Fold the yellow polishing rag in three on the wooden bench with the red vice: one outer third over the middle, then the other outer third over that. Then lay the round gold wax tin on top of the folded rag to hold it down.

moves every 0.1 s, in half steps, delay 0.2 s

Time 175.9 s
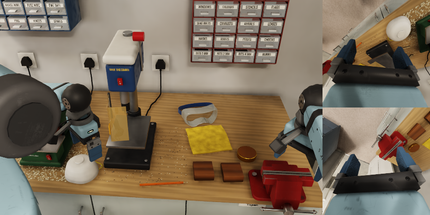C534 R582633389500600500436500577094e568605291 L441653428500600500436500577094e362636482

hold
R489498529502510504500 L507468506493502494500e494462516
R471496575502526510500 L516420515484506485500e482412533
R458496605504536514500 L519388518479506479500e480412529
R454494611504540514500 L520380511477504478500e490442518
R456494610504542514500 L520378500479502479500
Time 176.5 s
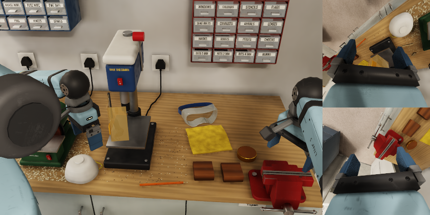C534 R576633403494600502449495586094e566606304 L444638430509599490439513578094e359622487

R456494610505542515500 L519376493482498480500
R455494613508544516500 L517378485485494481500
R455494613507546515500 L516380477488492483500
R456492610508548516500 L514380469489490485500
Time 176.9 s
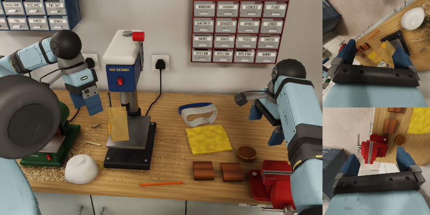C534 R568632424485599508476489596094e560606321 L447614429523595478441531575094e361616489

R458492610508550516500 L512382464491486484500
R461494606508552516500 L511384457493484485500
R462494599508552516500 L509386452495482489500
R466494593508554518500 L508388446496478491500
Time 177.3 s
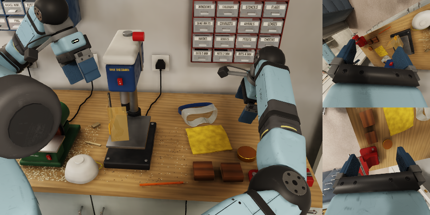C534 R558630449477596519514484598094e548604341 L450588423536590474439543567094e373606491

R470494584508554518500 L508392441498476490500
R473492576508552516500 L506396436498476490500
R477494570508552516500 L505398434498476492500
R480496562508552516500 L502426451500482496500
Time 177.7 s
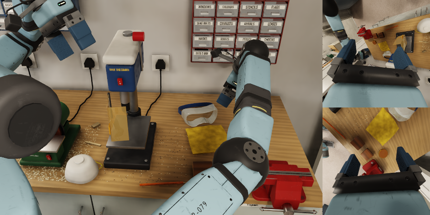C534 R551629468475591533554485583094e535600356 L452564411546586480432549555094e390587491

R484494551509552516500 L501468478
R489496543508554516500 L501496497499498498500
R493498536508554516500 L502502504
R496498524508552516500
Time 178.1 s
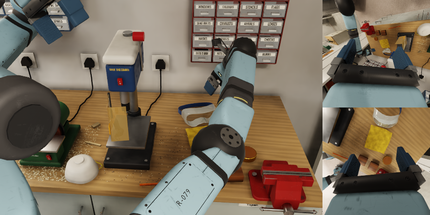C534 R546628482481585549586491550094e525598364 L452551402551585485428551547094e399569486

R501498511508552516500
R503500503505538511500
R503500501503516505500
hold
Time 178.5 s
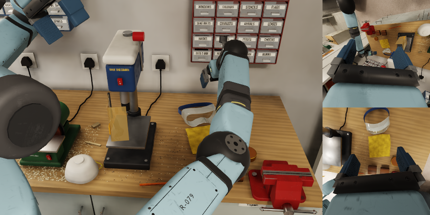C534 R546628485490581557598499518094e527601362 L452551402551585485428552547094e399569486

hold
hold
R500502500 L500502500
R500510500e498516501 L500512500e502510499
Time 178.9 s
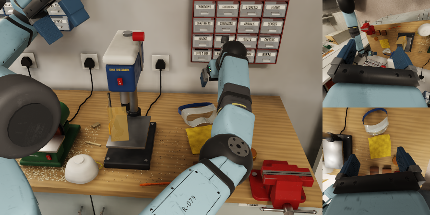C534 R546628485491581558599500515094e529602361 L452551402551585485429552547094e399569486

R500522500e498530501 L500522500e502522499
R500534500e500536500 L500532500e502532499
R500542500e500540500 L500540500e500540500
R500550500e500546500 L500548500e498546501
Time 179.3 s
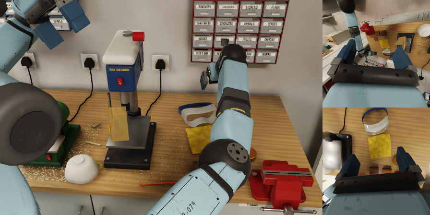C534 R546632485491581558599500515094e528607361 L452556402551585485428552547094e399574486

R500554500e500550500 L500554500e498550501
R500550500e500548500 L501550502e498548501
R500544500e500544500 L500544500e500544500
R500540500e500540500 L500540500e502542499
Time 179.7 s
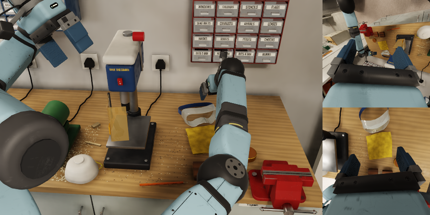C534 R546642485491581558599500515094e528615361 L452566402551585485428552547094e399582487

R500540500e500540500 L500542500e500542500
R500542500e500542500 L500542500e500542500
R500544500e500542500 L500542500e500542500
R500540500e500540500 L500540500e500538500
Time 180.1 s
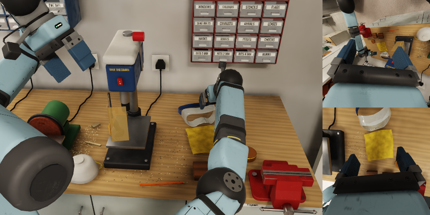C534 R546653485491581558599500515094e528627361 L452577402551585485429552547094e399594487

R500534500e500536500 L500536500e500536500
R500536500e500536500 L500536500e500536500
R500536500e500538500 L500536500e500536500
R500536500e500538500 L500536500e500536500
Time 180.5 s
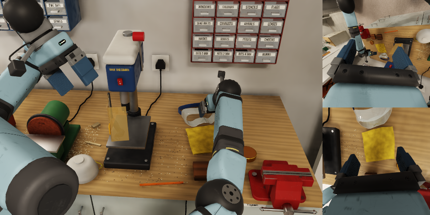C534 R546660485491581558599500515094e528633361 L452584402551585485429552547094e399601487

R500536500e500536500 L500536500e502536499
R500536500e500534500 L499536498e502536499
R500538500e500536500 L500538500e500536500
R500534500e500534500 L500534500e500534500
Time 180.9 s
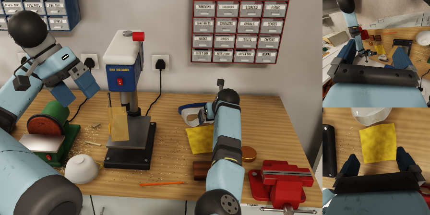C534 R546669485491581558599500515094e528643361 L452593402551585485429552547094e399611487

R500532500e500534500 L500532500e500532500
R500528500e500532500 L500530500e499532498
R500524500e500530500 L500524500e503530497
R500514500 L500514500
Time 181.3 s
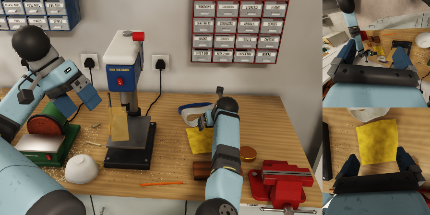C534 R546676485491581558599500515094e528649361 L452600402551585485429552547094e399616487

hold
R500500500
hold
hold
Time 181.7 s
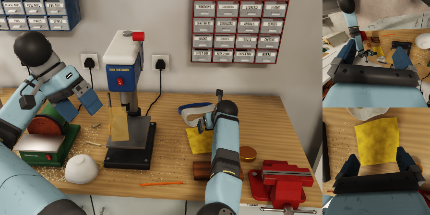C534 R546678485491581558599500515094e528653361 L452602402551585485429552547094e400620486

hold
R500528496
R501556493499498498500
R503568497
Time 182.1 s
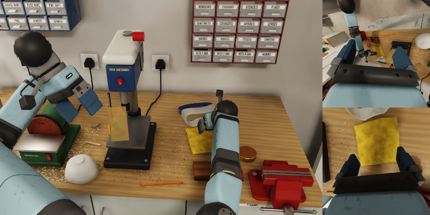C534 R546681485491581558599500515094e529654361 L452602402551585485429552547094e400620486

R500560500
R497550499
R499540498
R502528499
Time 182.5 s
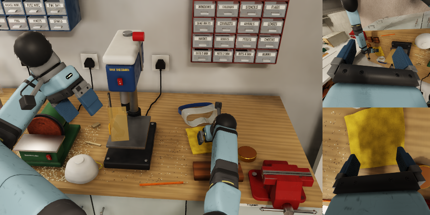C534 R546694484491581558599500516094e528661360 L452602402551585485429552547094e400620486

R501518502
hold
hold
R500506500
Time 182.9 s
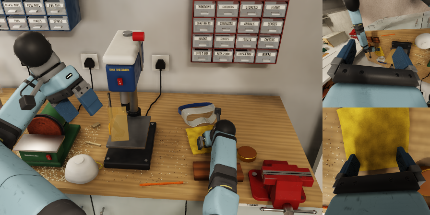C534 R546698484491581558599500516094e527663360 L452602402551585485429552547094e400620486

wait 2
R496506495500502500500
R489506490500506500500
R481506482500512500500
R471506476500514500500
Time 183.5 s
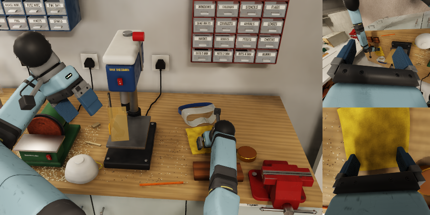C534 R545698484492581558599500514094e528663359 L452602402551585485429552547094e400620486

R467506471500516500500
R464506470498518501500
R464506470498518501500
R469506475500516500500
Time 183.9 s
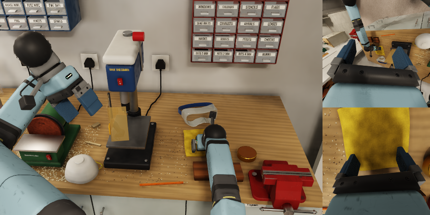C534 R539698478499581559600499503094e535667352 L452602402551585485429552547094e399620486

R478506481500512500500
R485506487498508501500
R490506493
hold
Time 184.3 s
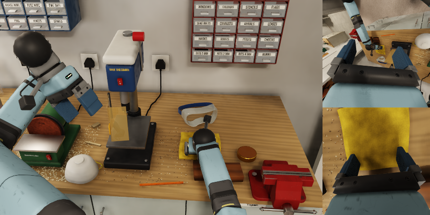C534 R534698473505580559600500492094e540669347 L452602402551585485429552547094e400620486

hold
R500490500
R498474501500500500490
R495456509500500500490
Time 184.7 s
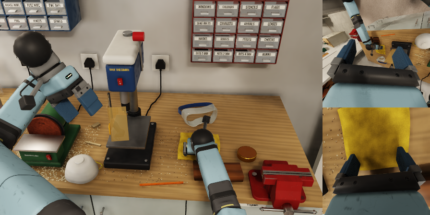C534 R533697473505581559600500491094e540669347 L452602402551585485429552547094e400620486

R489448518498500501460
R475458531498500501460
R465472545499500498460
R462482551499500498460
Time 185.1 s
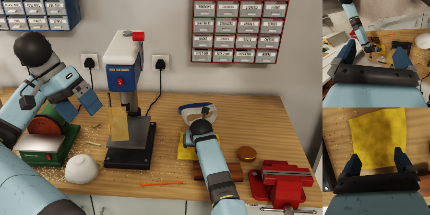C534 R531688476505581558600500491081e539664349 L452602402551585485429552547094e400620486

R460484551498500501478
R457488546
R457492540500502500500
R473496523
